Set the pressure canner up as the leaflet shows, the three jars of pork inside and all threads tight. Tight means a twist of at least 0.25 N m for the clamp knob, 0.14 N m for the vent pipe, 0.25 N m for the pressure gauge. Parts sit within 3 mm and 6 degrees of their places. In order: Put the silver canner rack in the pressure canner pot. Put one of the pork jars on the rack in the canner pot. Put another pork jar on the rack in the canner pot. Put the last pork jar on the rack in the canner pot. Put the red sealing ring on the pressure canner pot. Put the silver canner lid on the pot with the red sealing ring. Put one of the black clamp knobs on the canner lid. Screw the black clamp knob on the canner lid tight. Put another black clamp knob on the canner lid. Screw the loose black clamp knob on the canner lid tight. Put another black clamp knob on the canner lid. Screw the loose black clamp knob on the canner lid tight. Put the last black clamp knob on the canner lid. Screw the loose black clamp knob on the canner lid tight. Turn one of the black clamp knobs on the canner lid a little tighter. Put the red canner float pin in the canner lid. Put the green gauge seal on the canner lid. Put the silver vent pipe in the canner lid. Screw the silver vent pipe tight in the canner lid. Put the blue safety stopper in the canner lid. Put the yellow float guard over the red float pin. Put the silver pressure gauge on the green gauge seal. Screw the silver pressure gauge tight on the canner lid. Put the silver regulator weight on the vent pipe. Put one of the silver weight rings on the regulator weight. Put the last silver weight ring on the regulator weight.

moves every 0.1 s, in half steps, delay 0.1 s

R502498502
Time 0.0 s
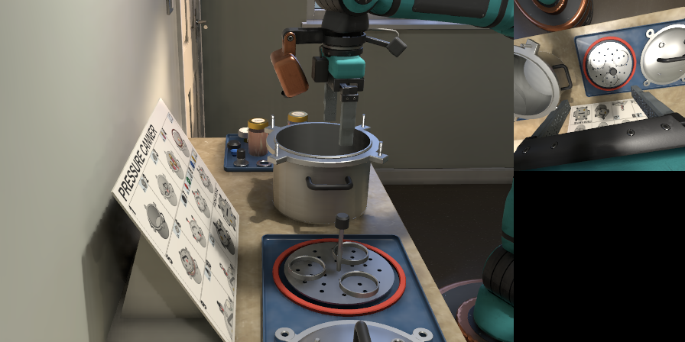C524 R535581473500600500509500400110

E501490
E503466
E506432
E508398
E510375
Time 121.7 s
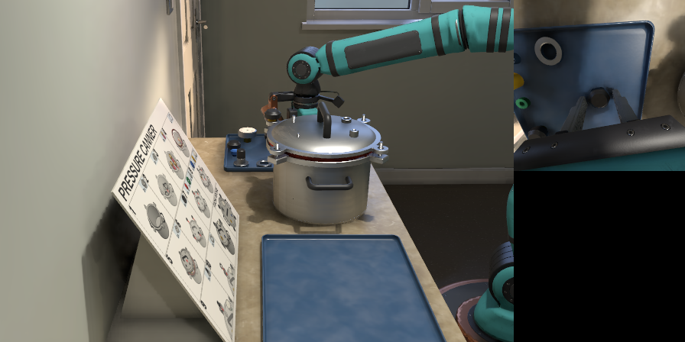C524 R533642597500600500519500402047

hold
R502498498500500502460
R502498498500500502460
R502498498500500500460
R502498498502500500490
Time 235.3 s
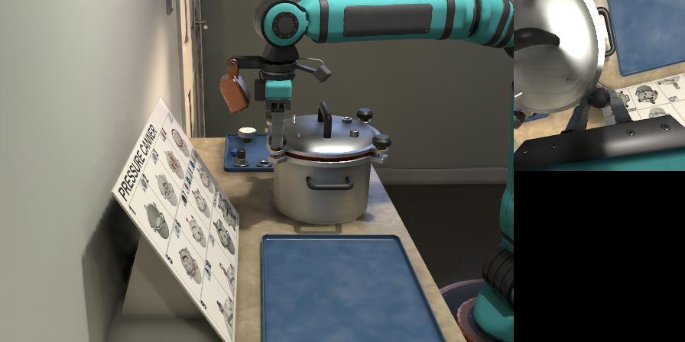C524 R511601512500600500477500403036

R502496501500658500500
R503496501500658500500
R504496502500660500500
R503496503500660500500
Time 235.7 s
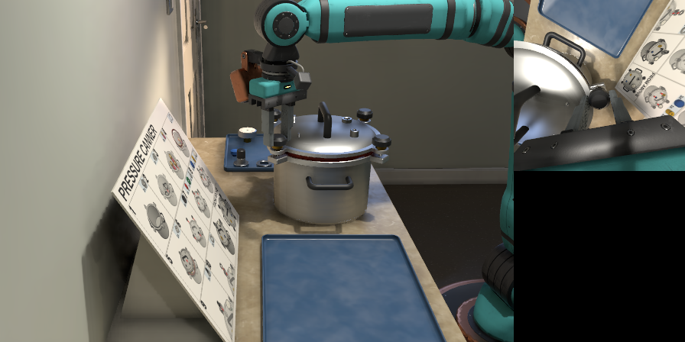C524 R511601512499600500413500451036

R502496501500660500500
R502496501500660500500
R502496500500660500500
R502496500500658500500
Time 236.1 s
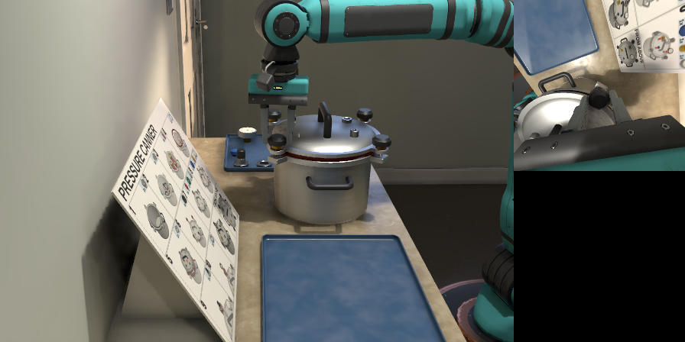C524 R511601512500600500405499531036

R503496501500658500500
R501496502500634500500
R501496502500592500500
hold
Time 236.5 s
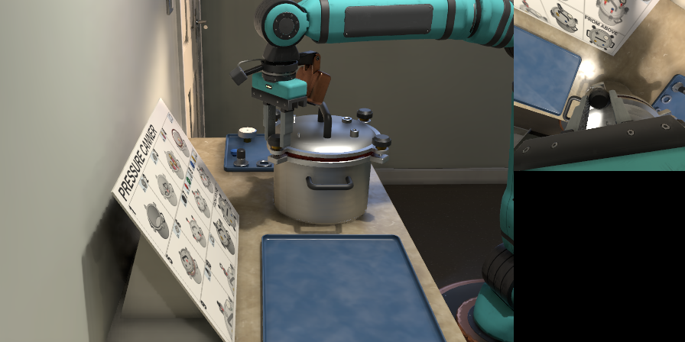C524 R511601512500600501449499586036

hold
hold
hold
hold
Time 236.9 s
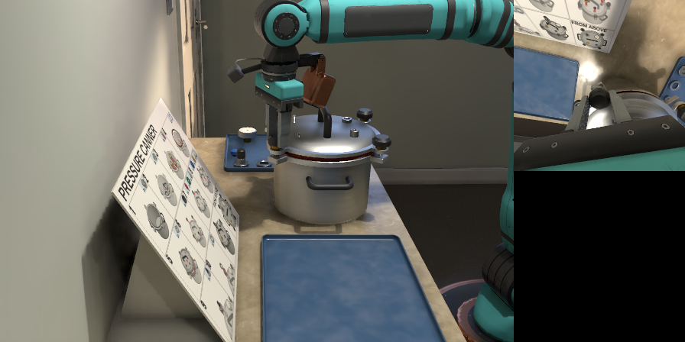C524 R511601512500600501457499590036

R502496501498500499515
R502496501498500499511
hold
hold
R502498501500474500500
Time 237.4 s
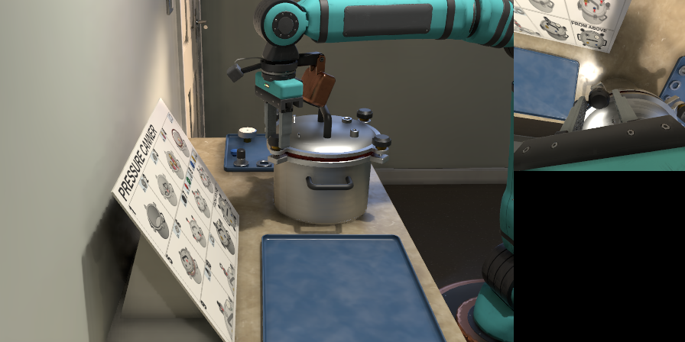C524 R511601512500600500457500590047

R502498501500430500500
R502498501499388502500
R502498501499360502500
R503498500500348500500
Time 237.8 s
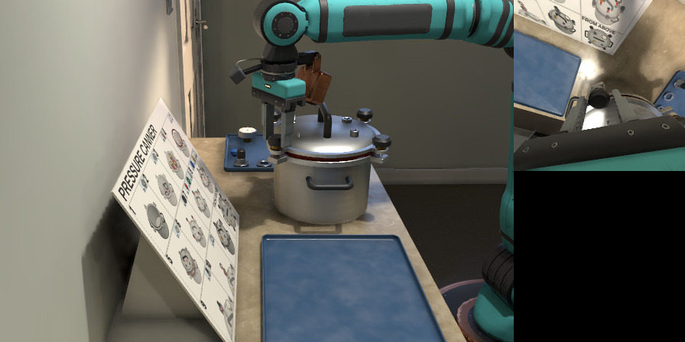C524 R511601512500600500429500571047

R503498500501342502500
R502498499501342502500
R502496501501340502500
R502496502500342500500
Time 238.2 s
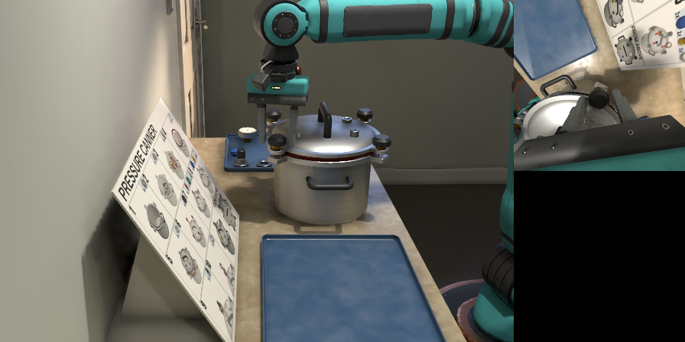C524 R511601512500600500400500498047

R504496500500340500500
R502498501500342500500
R503498499500340500500
R503498500500342500500
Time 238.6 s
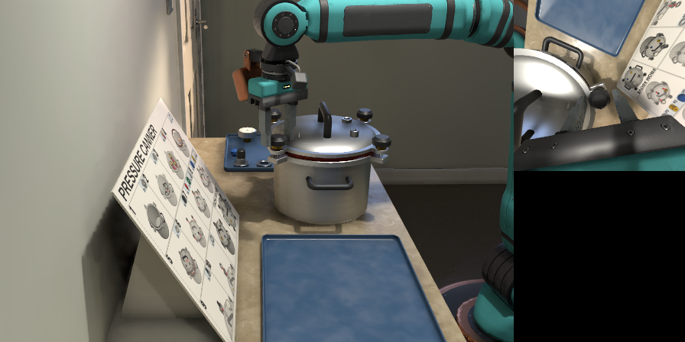C524 R512601512500600500434500425047

R503498500500340500500
R503498501500342500500
R502498502500340500500
R502498502500342500500
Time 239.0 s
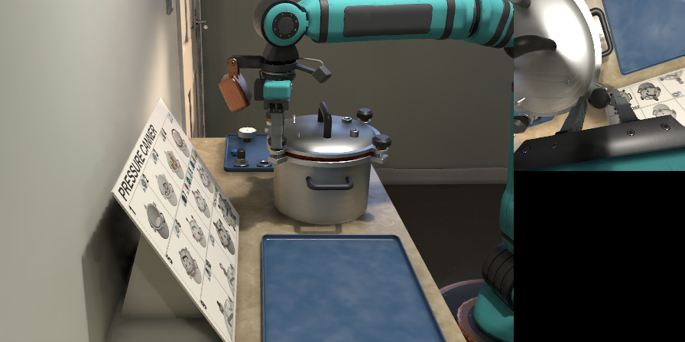C524 R512601512500600500510500400047

R502498500500340500500
R502498501498342499500
R502498501498342499500
R501498501500342500500
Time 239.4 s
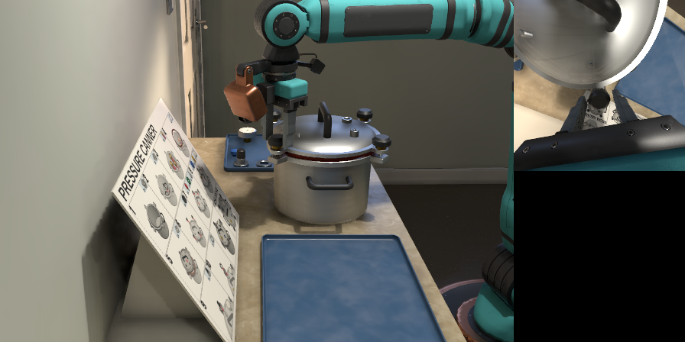C524 R512601512500600500580500440047

R501498502500340500500
R503498501500340500500
R502498500500340500500
R502498500500342500500
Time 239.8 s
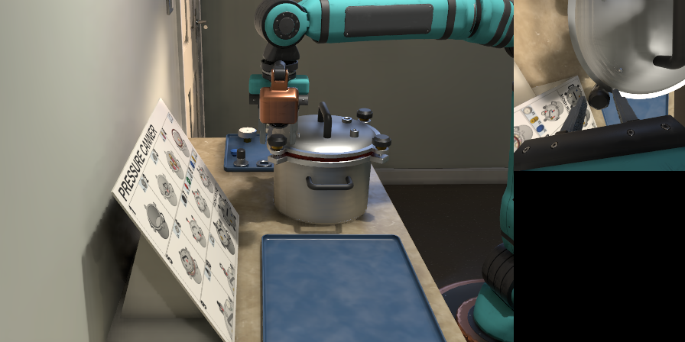C524 R512601512500600500598500517047

R500496500500342500500
R500496500500342500500
R502496501501340498500
R503498500502366499500
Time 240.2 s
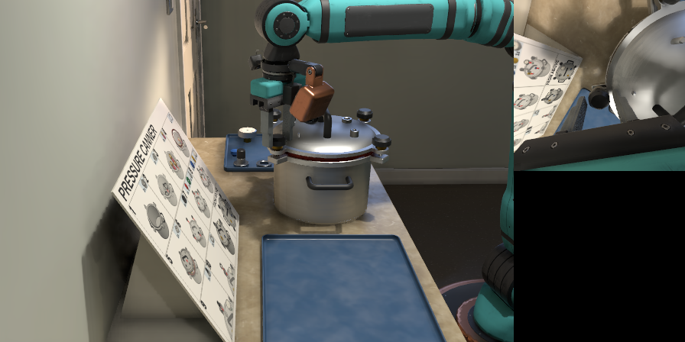C524 R511601512499600500555500584047

R503498501500408500500
hold
hold
hold
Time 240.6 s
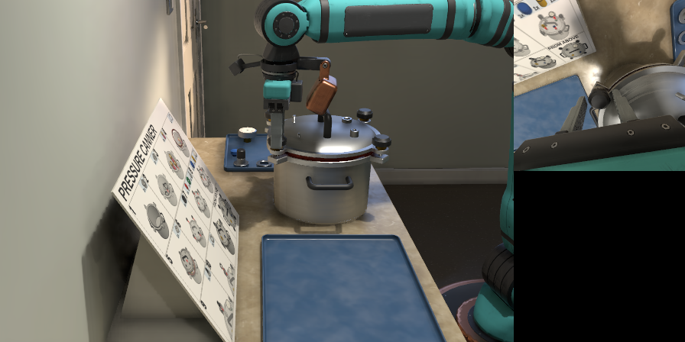C524 R511601512500600500508500600047

hold
hold
R502496500500500500460
R502496500500500500460
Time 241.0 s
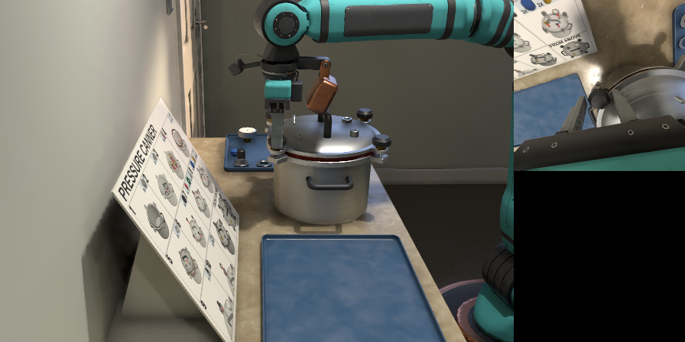C524 R511601512500600500507500600039

R502498500500500500461
hold
R502498502500526500500
R502498502500568500500
R502498502500612500500
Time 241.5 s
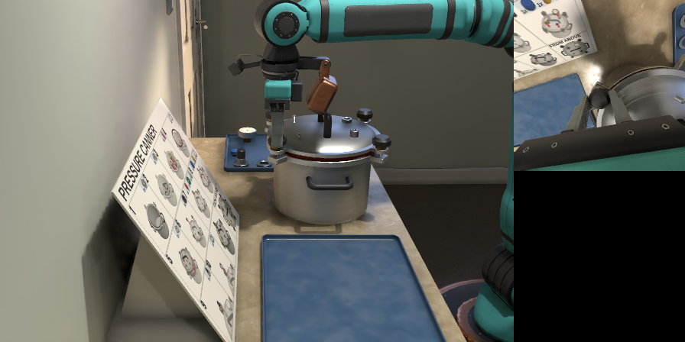C524 R511601512500600500512500599036

R502496502500640500500
R503496501500652500500
R503498501500656500500
R504498502500658500500
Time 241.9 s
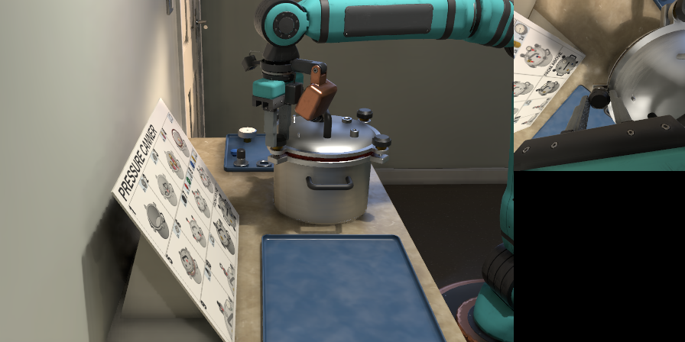C524 R512601512500600500572500569036

R503498502500660500500
R504498502500660500500
R504498501500660500500
R502498500500660500500
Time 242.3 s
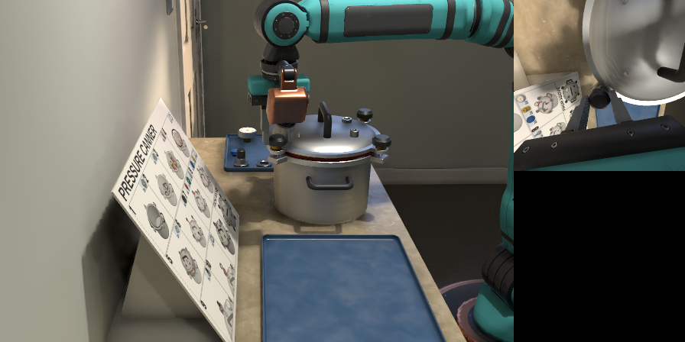C524 R512601512500600500600500494036

R502498502500658500500
R503498501500658500500
R503498501498658501500
R503496500499660501500
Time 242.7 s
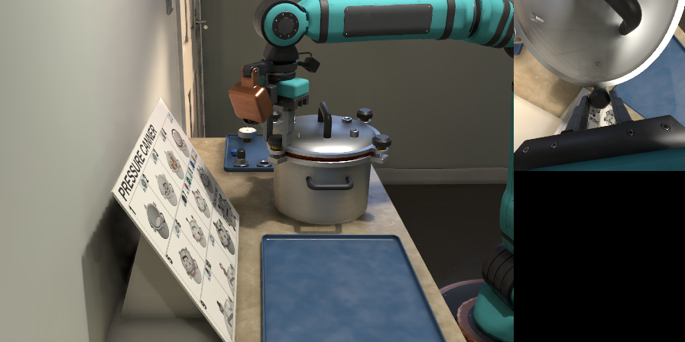C524 R512601512500600500564500423036

R502496501499660502500
R504496501500660500500
R502496500500660500500
R502496500500658500500
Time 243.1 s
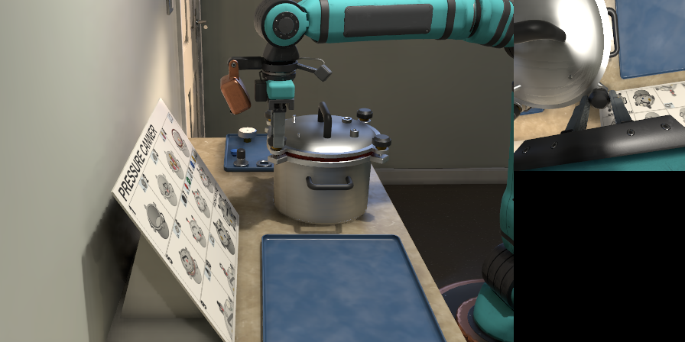C524 R511601512500600500487500401036

R502496501500658500500
R503496501500658500500
R503496500500660500500
R503496500500660500500
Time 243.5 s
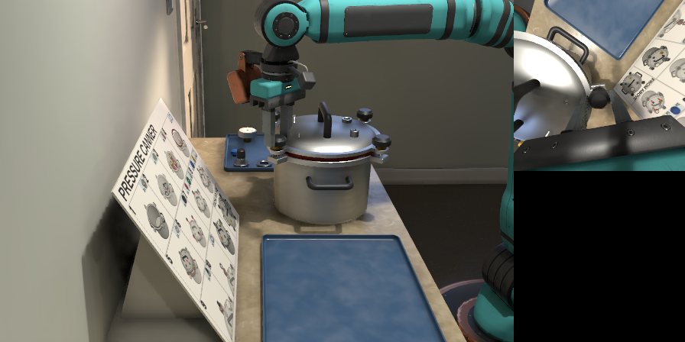C524 R511601512500600500419500442036

R502496501500660500500
R502496501500660500500
R502496500500660500500
R502496500500658500500
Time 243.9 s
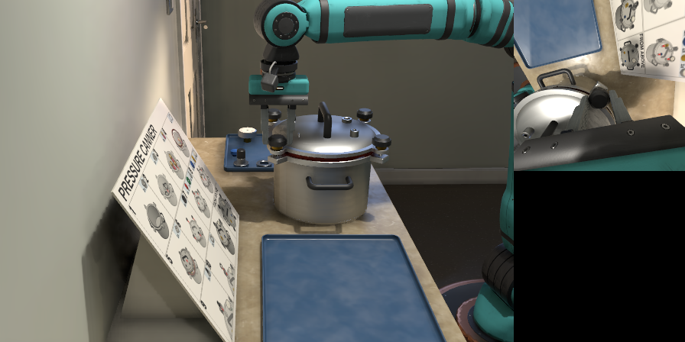C524 R511601512500600500402500521036

R503496501498658501500
R503496501498634501500
R503496500498592501500
hold
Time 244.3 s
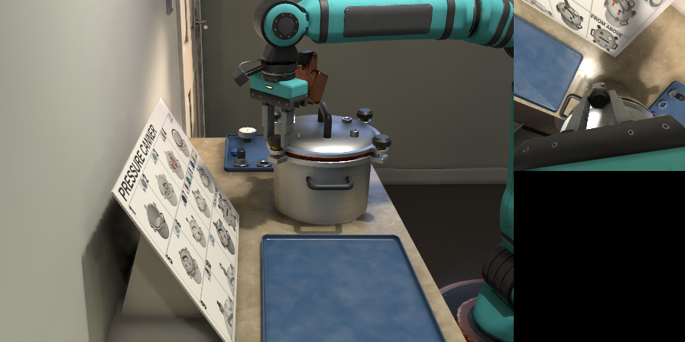C524 R511601512500600500445500583036

hold
R502496501500506500500
hold
hold
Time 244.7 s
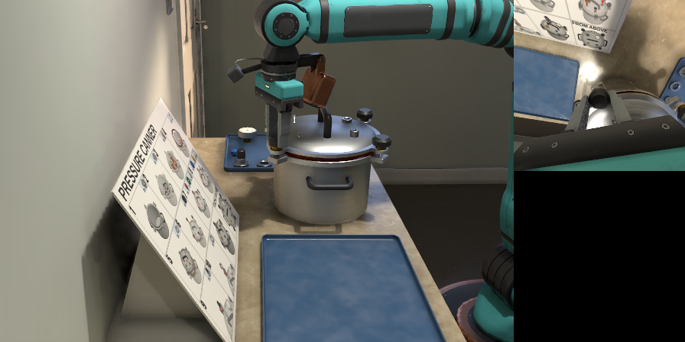C524 R511601512500600500456500590036

R502496501500500500514
R502496501500500500511
hold
hold
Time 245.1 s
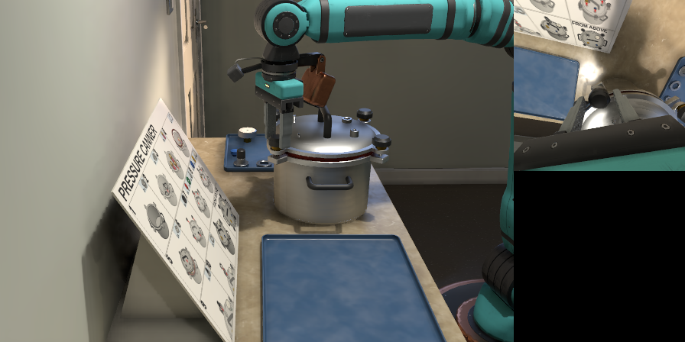C524 R511601512500600500457500590047

R502498501500476500500
R502498501500432500500
R502498501500388500500
R503498499500360500500
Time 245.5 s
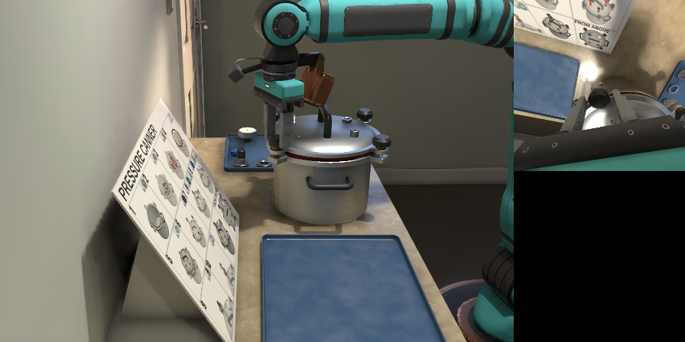C524 R511601512500600500442500582047

R503498500500348500500
R503498500500344500500
R503498501501342502500
R502498501501340502500
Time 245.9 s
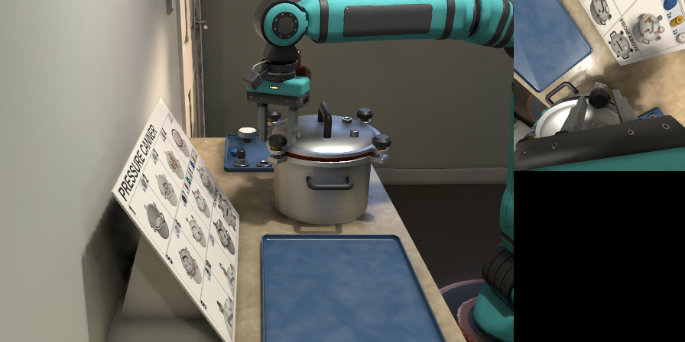C524 R511601512500600500402500518047

R502498502500340502500
R502498500500340500500
R502498501500342500500
R502498501500342500500
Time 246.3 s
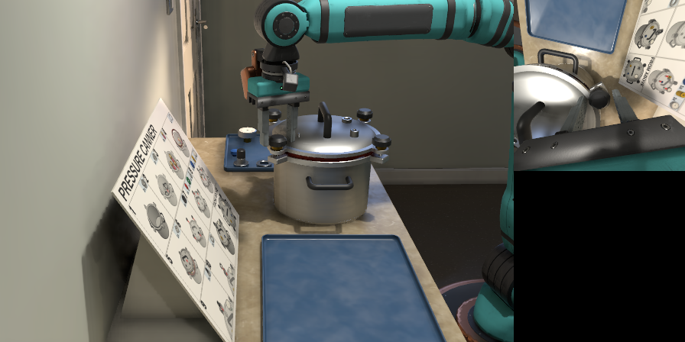C524 R511601512500600500420500440047

R503496500500342500500
R503496500500340500500
R502496499500340500500
R502498500500340500500
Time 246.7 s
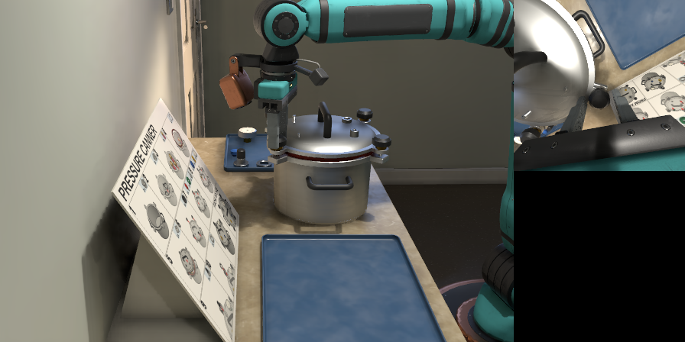C524 R512601512500600500489500401047

R502498500500342500500
R502498502500342500500
R501498503500342500500
R502498501500340500500
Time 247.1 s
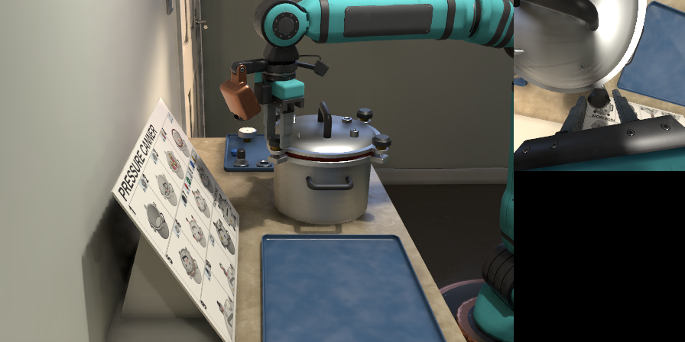C524 R512601512500600501565501424047

R501498501500340500500
R503498501500340500500
R503498501499342498500
R502498500500342498500
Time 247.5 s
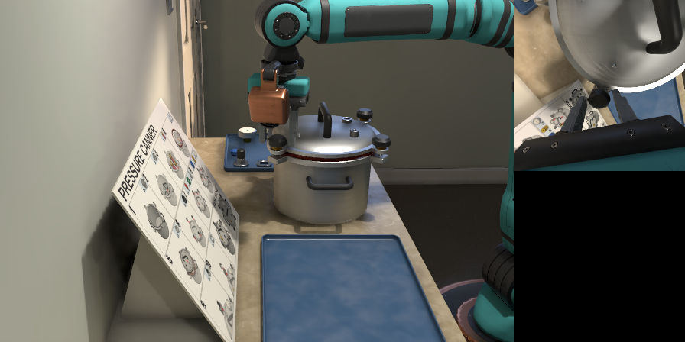C524 R512601512499600500600501497047

R502496500500342498500
R502496501500340500500
R502496501500340500500
R502498501500340500500
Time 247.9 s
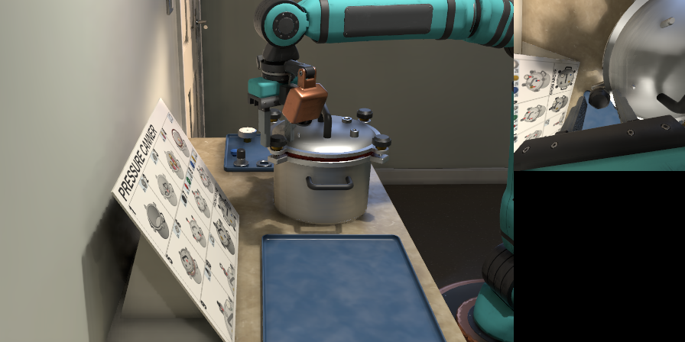C524 R512601512500600500570500571047

R501498502500366500500
R503498501500410500500
hold
hold
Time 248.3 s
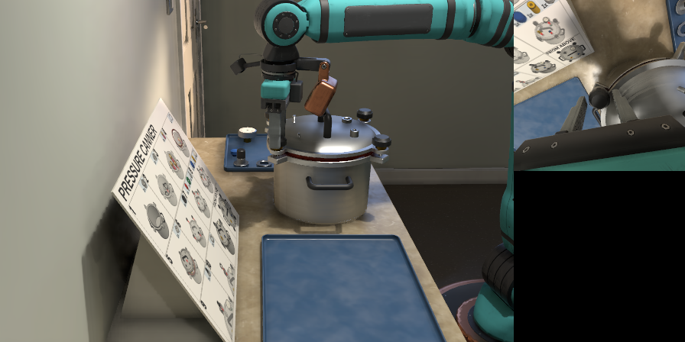C524 R511601512500600500512500599047

hold
hold
hold
R500498500500500500460
R500498500500500500460
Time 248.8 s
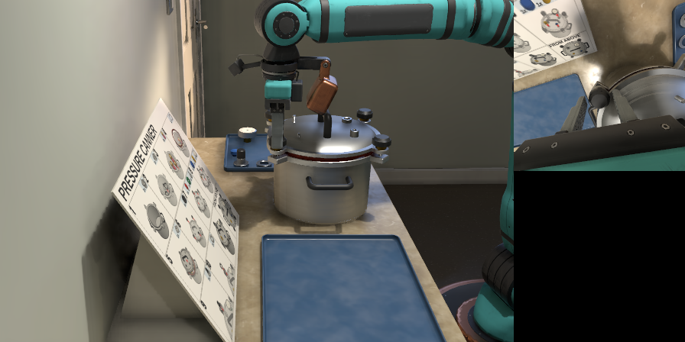C524 R512601512500600500508500600047

R500498500500500500460
R502498500500500500490
R502498500500524500490
R502498500500568500490
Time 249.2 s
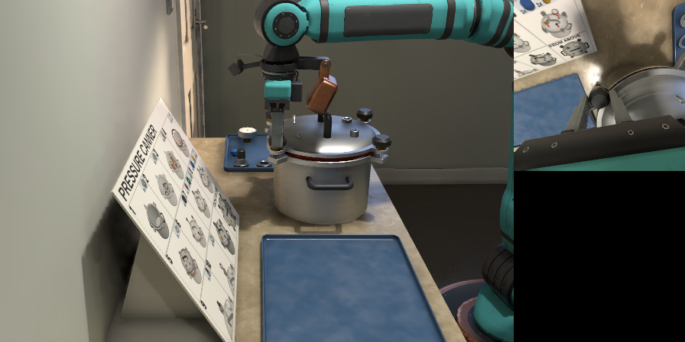C524 R511601512500600500509500600036

R502498500500610500500
R502496500500638500500
R503496501500650500500
R503496501500656500500
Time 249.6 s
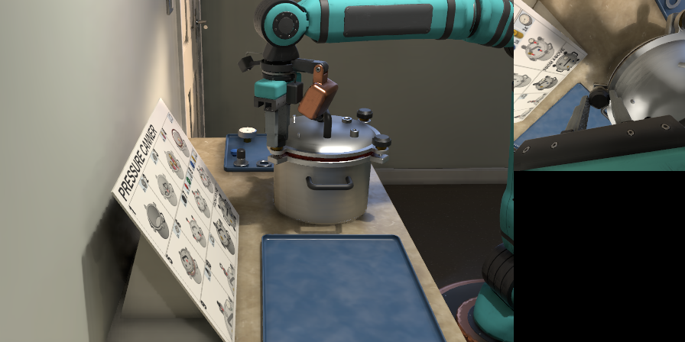C524 R512601512500600500564500577036

R501498502500658500500
R502498501500658500500
R502498501500658500500
R502498501500658500500
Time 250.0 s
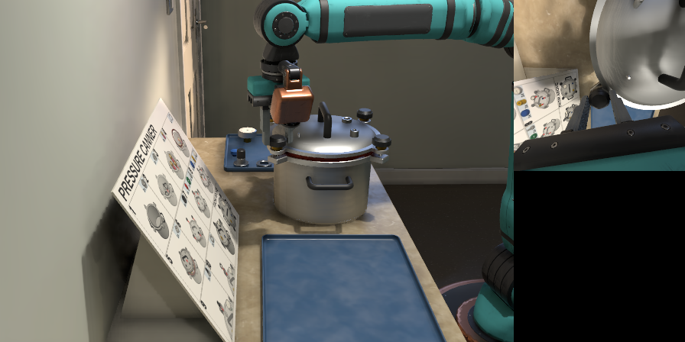C524 R512601512500600500600500506036

R502498500500658500500
R502498502500658500500
R503498501500658500500
R503498501500658500500
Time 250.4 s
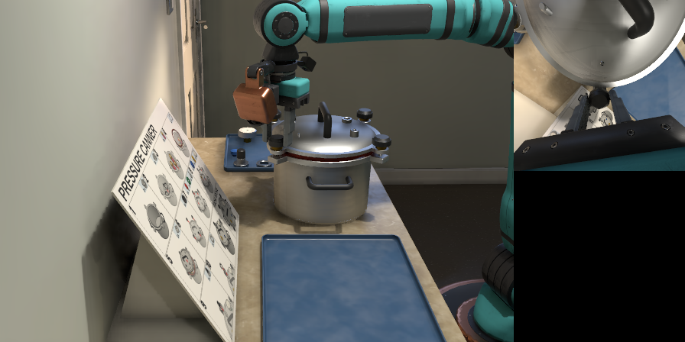C524 R512601512500600500572500431036

R503498500500658500500
R503496499500658500500
R502496501500658500500
R504498501500658500500
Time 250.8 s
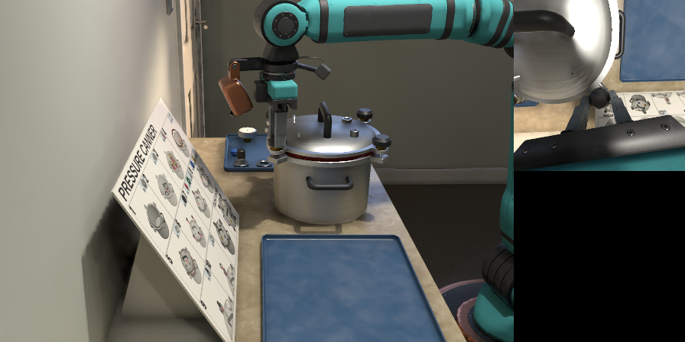C524 R511601512500600500499500400036

R504498502500658500500
R502498502500658500500
R503498501500658500500
R503498500500658500500
